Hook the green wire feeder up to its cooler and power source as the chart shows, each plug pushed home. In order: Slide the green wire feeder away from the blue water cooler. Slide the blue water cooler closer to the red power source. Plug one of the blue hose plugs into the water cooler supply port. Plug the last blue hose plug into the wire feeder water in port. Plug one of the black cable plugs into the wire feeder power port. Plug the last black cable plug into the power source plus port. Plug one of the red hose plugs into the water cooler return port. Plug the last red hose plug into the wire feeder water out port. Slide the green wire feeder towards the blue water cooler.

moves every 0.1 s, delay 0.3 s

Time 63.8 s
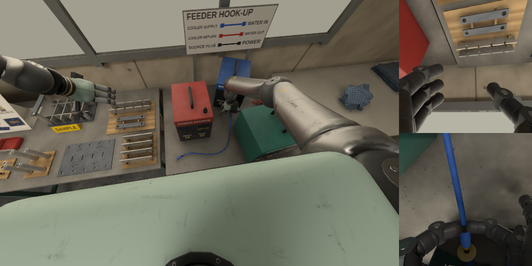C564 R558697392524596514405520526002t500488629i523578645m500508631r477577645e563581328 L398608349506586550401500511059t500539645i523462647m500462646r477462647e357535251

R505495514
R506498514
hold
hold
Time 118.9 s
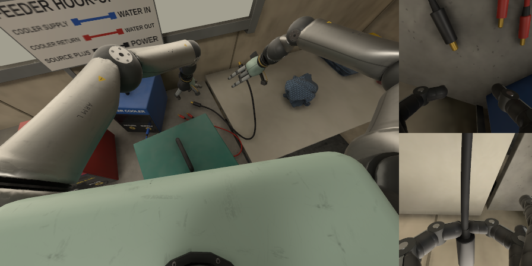C564 R560626399476588541413500450004t500488627i523578645m500509630r477578645e618548309 L479651390485597522424503435054t500543642i523398629m500471631r477398629e454552315

Lt500493498
L498499497t500494500
Lt500493501
Lt500495499i500501501m500505498r500501501
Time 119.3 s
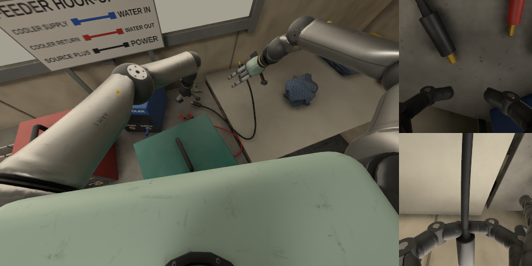C564 R560625399476588541413500450004t500488627i523578645m500509630r477578645e618548309 L479660390485596522424503435035t500531629i523398629m500478630r477398629e457560314

R497498499 L497499497t500498500i500499500m500500499r500499500 B500500499
R494498500500499500500 L494499497t500499499i500500501m500503499r500500501 B500500497
R492498501 L491498497500499499500t500499501m500498501r500500499 B500500494
R489498502500498500500 L489498496500498499500i500501501m500498501r500501500 B500500492
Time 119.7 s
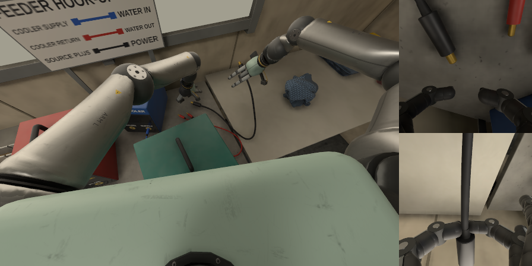C564 R560625399476588541413500450004t500488627i523578645m500509630r477578645e618548309 L479660390485596522424503435026t500524629i523398629m500480630r477398629e457560314

R486499502500498500500 L487499495500497500500r500499499 B500500490
R484499503500497500500 L485499495t500499500i500499499 B500500488
R482498504500497500500 L482499495500497500500 B500500485
R479497504500497500500 L479498495500496500500 B500500484
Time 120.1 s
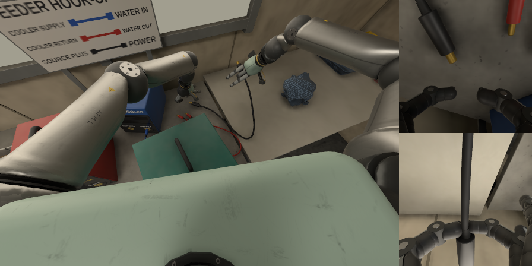C564 R557625400475588540414500449004t500488627i523578645m500509630r477578645e616548310 L476660390486597522425504434024t500523629i523398630m500481630r477399630e453559315

R477498504500496500500 L478498493500496500500 B500500482
R474499505500496500500 L477499493500496500500i500498498 B500500481
R474499505500496500500 L476500492500496500500 B500500480
R472498504500495500500 L474499492500496500500 B500500479
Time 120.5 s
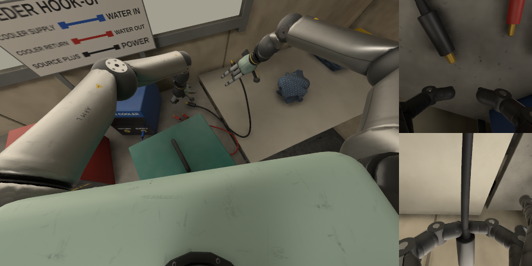C564 R549625402474588539416499445004t500488627i523578645m500509630r477578645e612548314 L469660389485597521428503431025t500522629i523399630m500480630r477397629e446558316

R471498504501495499500 L473498492500496500500 B500500477
R470498503501496499500 L473499491500496500500e481495499 B500500477
R469498503500496500500 L472499490500495500500 B500500476
R469498503500495500500e475498512 L472499489500495500500 B500500476
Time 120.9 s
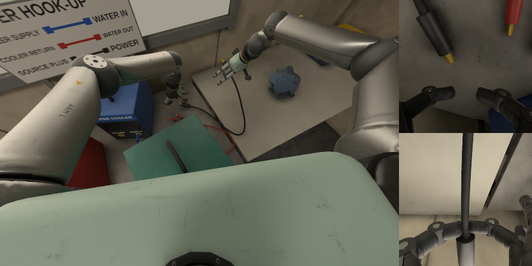C564 R538625404471588537420499440004t500488627i523578645m500509630r477578645e604548320 L459660386483597520432504426025t500522629i523399631m500480630r477397629e435556316

R469499502500495500500e475497511 L473499489500495500500 B500500476
R469498502500495500500 L473499489500495500500 B500500476
R469498501500495500500 L474499488500495500500 B500500477
R471498500500495500500 L475498489500496499500 B500500478
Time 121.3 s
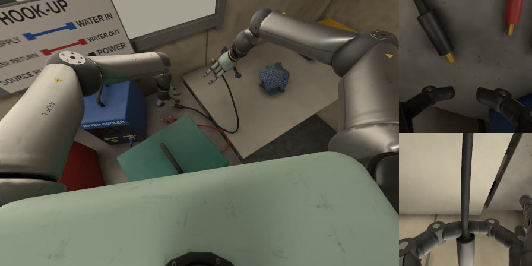C564 R525626406469588536424500435004t500488627i523578645m500509630r477578645e595549325 L447660383482596519438504422025t500522629i523399631m500480630r477397629e425554315

R472499500500496500500 L476499489500496499500 B500500479
R474499500500496500500 L478499489500496500500 B500500480
R476499499501496500500 L480499490500496500500 B500500482
R478498498501497500500 L481499490500496500500 B500500482
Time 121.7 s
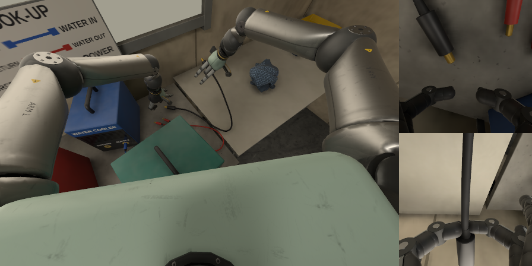C564 R512626408466588533430499429004t500488627i523578645m500509630r477578645e586548329 L436660378481596518443504418025t500522629i523399631m500480630r477397629e414552312

R480498498500497500500 L483499490500497500500 B500500484
R483498498500497500500 L486499492500498500500 B500500487
R485499498500497500500 L488499493500498500500 B500500488
R488499498 L490499494500498500500 B500500490
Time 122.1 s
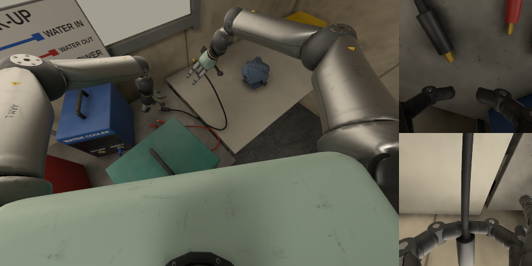C564 R501626408464588532433500425004t500488627i523578645m500509630r477578645e578549332 L427660374480597517448504414025t500522629i523399631m500480630r477397629e406552309

R492499498500499500500 L494499495 B500500493
R494498498 L495499495500499500500 B500500495
hold
R499498499
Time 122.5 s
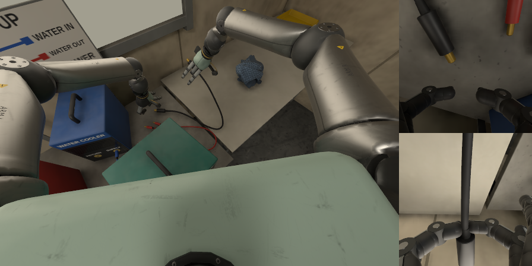C564 R495626408463588530436499423004t500488627i523578645m500509630r477578645e572549333 L422660372480597516451504413025t500522629i523399631m500480630r477397629e402551307

hold
hold
hold
L512497501500496499500
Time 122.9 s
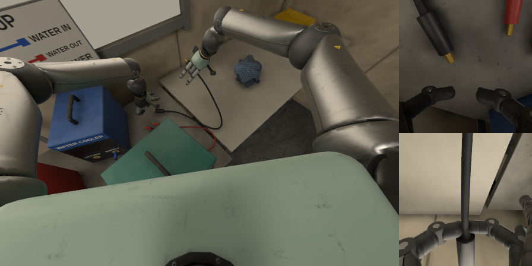C564 R493626408463588530437499423004t500488627i523578645m500509630r477578645e571549333 L421660371479597516452504412025t500522629i523399631m500480630r477397629e400551307

L524495503500492498500
L536495503499488498500
L544496504499486498500
L544499503500486498500
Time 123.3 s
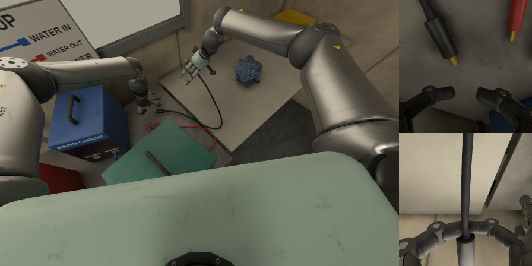C564 R493625408463588530437500423004t500488627i523578645m500509630r477578645e571549333 L424660372480597515456505411025t500522629i523399631m500480630r477397629e402552307

L537503502500488498500
L527504501500491498500
L518503500500493498500
L510501500
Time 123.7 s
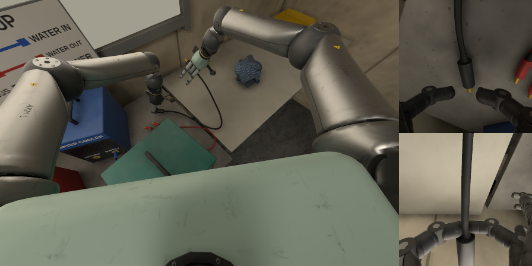C564 R493626408463588530437499423004t500488627i523578645m500509630r477578645e570549333 L441659373481598510474505403025t500522629i523399631m500480630r477397629e414555312

hold
hold
hold
hold
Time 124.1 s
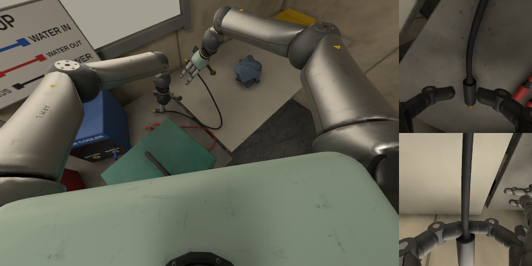C564 R493626408463588530437499423004t500488627i523578645m500509630r477578645e570549333 L448661374482598508483505402025t500522629i523399631m500480630r477397629e423558314

hold
L500498500
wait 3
L497507498e504503500
L495515497e504507499
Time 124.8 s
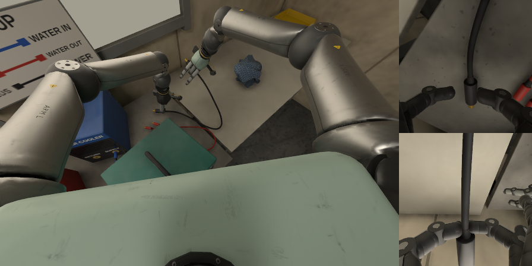C564 R493626408463588530437499423004t500488627i523578645m500509630r477578645e570549333 L448660374482598508482505402025t500522629i523399631m500480630r477397629e423558314

L494517496
L495516497
L496514497
L499511498501499500500
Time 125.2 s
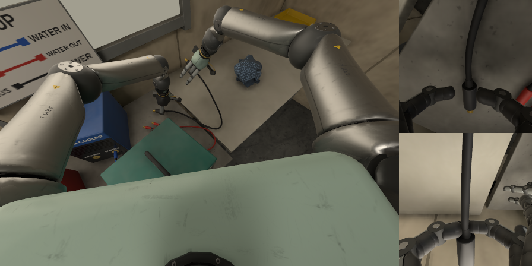C564 R493625408463588530437499423004t500488627i523578645m500509630r477578645e570549333 L447665374482598508483505402025t500522629i523399631m500480630r477397629e423559314

L501508499
L501505499500500500500
L500502499
hold
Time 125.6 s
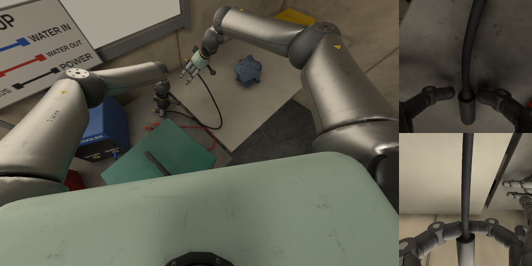C564 R493625408463588530437499423004t500488627i523578645m500509630r477578645e571549333 L446671373482598509483506402025t500522629i523399631m500480630r477397629e424563313

hold
Lt500497500i500498498m500503500
Lt500495500m500505500
hold
Lt500496500i500498498m500505500
Lt500497500m500505500
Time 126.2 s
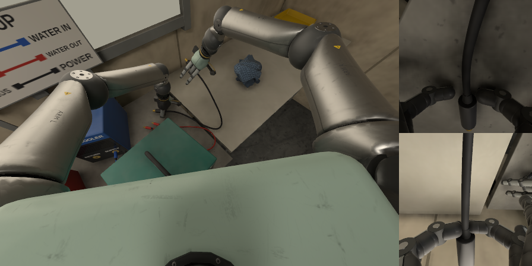C564 R493625408463588530437499423004t500488627i523578645m500509630r477578645e570549333 L446672374482598508483505402024t500522629i523399631m500480630r477397629e425564313

Lm500505500
Lt500497500m500505500
Lt500498498i500498498m500505497r500501501
Lt500491494i500501500m500515490r500504504
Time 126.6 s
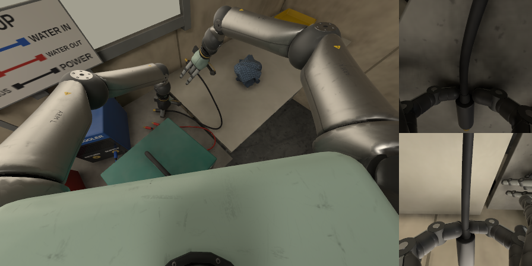C564 R493625408463588530437499423004t500488627i523578645m500509630r477578645e570549333 L446672374482598508483505402014t500517629i523400631m500486631r477397629e425564313

Lt500484489i500503503m500525481r500506505
Lt500488493i500507505m500519487r500506505
Lt500489495i500507505m500517490r500506505
Lt500488494i500507505m500520488r500506505
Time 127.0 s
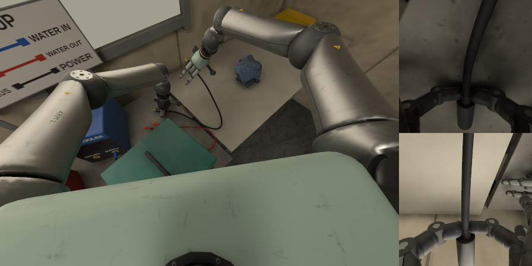C564 R493625408463588530437499423004t500488627i523578645m500509630r477578645e570549333 L446672374482598508483505402007t500515628i523401632m500490629r477398630e425564313

Lt500486492i500507505m500522485r500507505
Lt500484490m500525481r500507505
Lt500483489m500527480r500504503
L500498497r500504503
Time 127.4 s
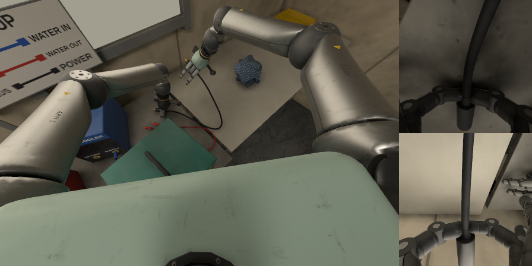C564 R493625408463588530437499423004t500488627i523578645m500509630r477578645e570549333 L446672374482598509483506402005t500514627i523404635m500491629r477405635e424564313

L500494498r500503502
L500489498i500507504r500501500
L500485498i500507504
L500481498t500483489i500507504
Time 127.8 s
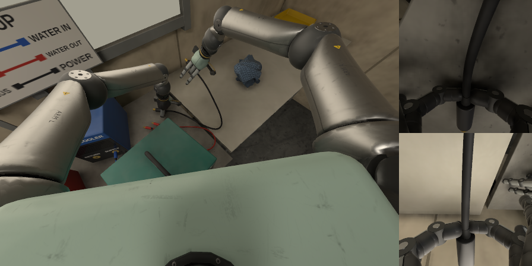C564 R493625408463588530437499423004t500488627i523578645m500509630r477578645e570549333 L446672374482598509483506402004t500513627i523405636m500491629r477411640e424564313

L500478499i500507504
L499481499i500507504
hold
L500497498
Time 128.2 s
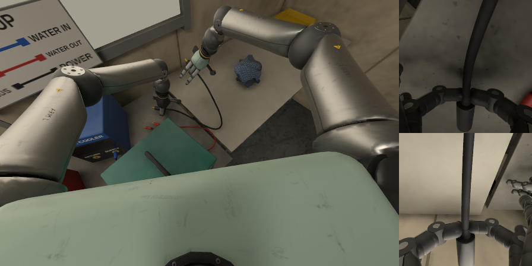C564 R493625408463588530437499423004t500488627i523578645m500509630r477578645e570549333 L446666373482598509483506402004t500513627i523414641m500491629r477416643e422561313

hold
hold
hold
R506491495501502501500 L500487497500503502500
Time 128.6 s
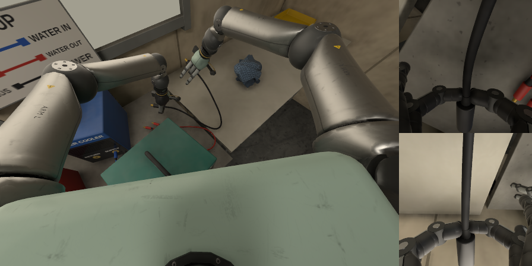C564 R493625408463588530437499423004t500488627i523578645m500509630r477578645e570549333 L446662374482598508483505402004t500513627i523420645m500491629r477417643e421558314

R512483493502505502500 L499475496500506504500e502483503
R520474490503508503500 L499461495501509507500e501471503
R524471488504509504500 L499453494501511508500
R526469487504510504500 L499448493501512509500
R525469487504511504500 L498449492501513509500e510445499
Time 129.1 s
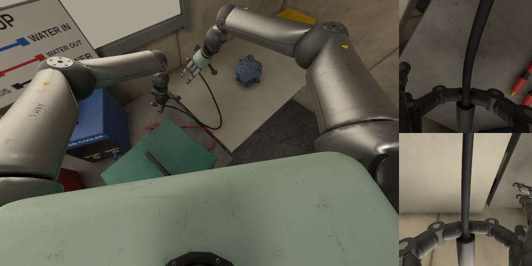C564 R495622407463587532434500425004t500488627i523578645m500509630r477578645e576548332 L447657373480597509479505402004t500513627i523420645m500491629r477417643e421554314

R524469487504511503500 L495451491501514509500e512438496
R526469485505510503500 L491449489502514510500e503448491
R525469483505510503500 L490453485503514509500e497455487
R523471481504510503500 L487457484504514508500e493458484
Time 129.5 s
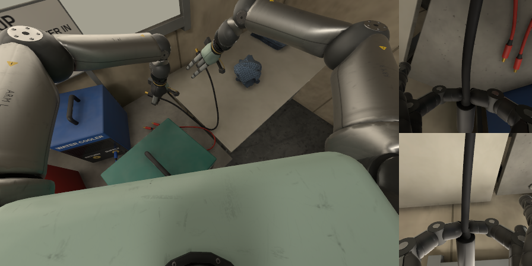C564 R506610402463582543423500436004t500488627i523578645m500509630r477578645e592545327 L446637371470594516461503408004t500513627i523420645m500491629r477417643e420537314

R523471480505509502500 L485458484504515508500e487463482
R525473480505509502500 L484460484505515507500e482469480
R525474480504509502500 L485462484505515506500
R525475478504508501500 L484462484506515506500
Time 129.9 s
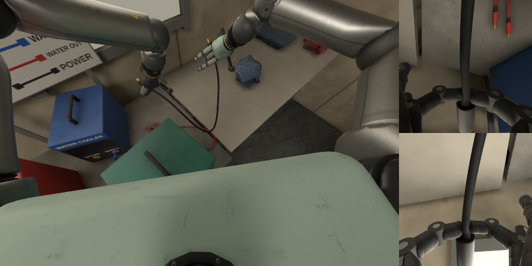C564 R516597396467577555414499449004t500488627i523578645m500509630r477578645e604542320 L441616366462588528442501419004t500513627i523420645m500491629r477417643e418514308

R525476476504508501500 L482462483507515506500
R525477475504508501500 L482464483507515506500
R525477475504507501500 L483464483507515506500e471482467
R526477476504507501500 L482463483507515505500e467484461
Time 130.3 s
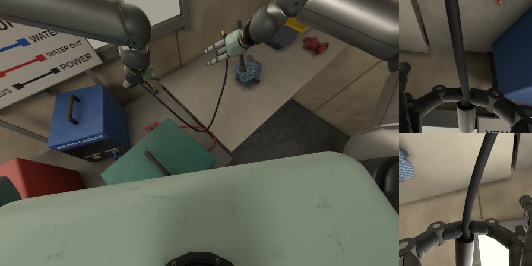C564 R528586388473572564408500461004t500488627i523578645m500509630r477578645e615538312 L435599360462581545425501434004t500513627i523420645m500491629r477417643e409501298

R526478477504508501500e516490480 L482464483507515504500
R525479477504508500500e515485479 L482464482507515504500
R522481479504507500500e512484480 L484468483507513503500
R519483481503505500500e509485481 L486474486506511502500
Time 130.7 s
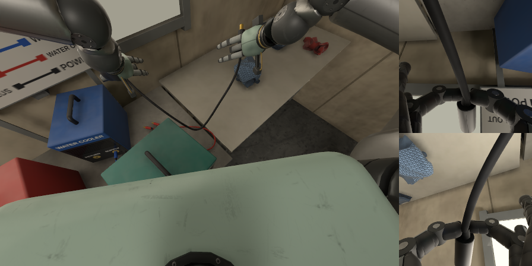C564 R540576378479567571404500472004t500488627i523578645m500509630r477578645e623536303 L427583354468572561412500453004t500513627i523420645m500491629r477417643e395493283

R515487485502504500500e507488485 L489480490505509502500e469519470
R510492490502503500500e504491490 L493486494503506501500e477519480
R505496495 L496493497501503501500
R502498498500500499500
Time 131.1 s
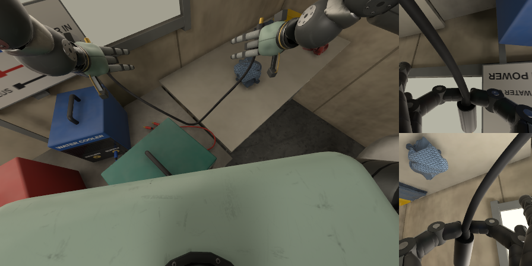C564 R550568369486562577402500482004t500488627i523578645m500509630r477578645e629529294 L421569348478564574404500471004t500513627i523420645m500491629r477417643e378494264

hold
hold
hold
L500498498
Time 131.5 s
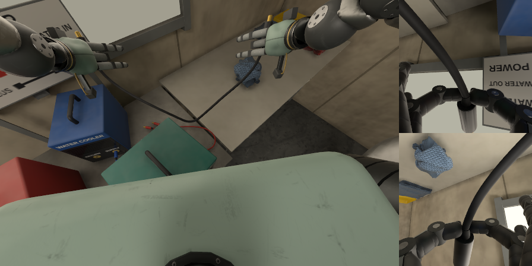C564 R553566367488561578401500485004t500488627i523578645m500509630r477578645e631527291 L419566347481562576403500476004t500513627i523420645m500491629r477417643e372499258

R500495498e500496501 L500495498e499498499
R500489499e500490501 L500490499e498492499
R500483499e500484501 L500483499e498486500
R500478498e499480501 L500478498e499482499
